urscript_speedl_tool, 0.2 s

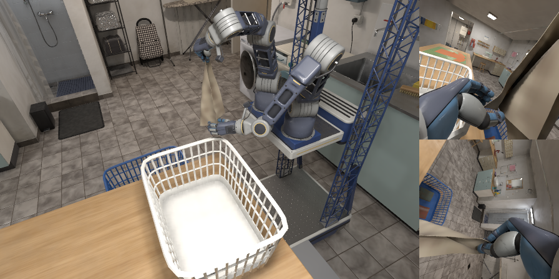R -42 390 978, 11 84 53, -94 -8 32, 0, tips 13 32 106, 14 41 105, 2 39 106, -11 38 102. L -18 646 918, -48 29 83, 86 -1 50, 33, tips 13 -17 104, 18 -63 106, 4 -62 105, -10 -63 102. Camera 1825, -4 63 78, 100 6 0

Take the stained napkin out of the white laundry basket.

speedl(in_tool([0.000, 0.000, 0.000, 0.00, 0.00, 0.00]), a=5) # right
rq_move(255) # right
set_thumb([0.000, 0.000, 0.000]) # right
set_index([0.000, 0.000, 0.000]) # right
set_middle([0.000, 0.000, 0.000]) # right
set_ring([0.000, 0.000, 0.000]) # right
speedl(in_tool([-0.001, 0.001, 0.010, 0.00, 0.00, 0.00]), a=5) # left
rq_move(150) # left
set_thumb([0.000, 0.000, 0.000]) # left
set_index([0.000, 0.000, 0.000]) # left
set_middle([0.000, 0.000, 0.000]) # left
set_ring([0.000, 0.000, 0.000]) # left
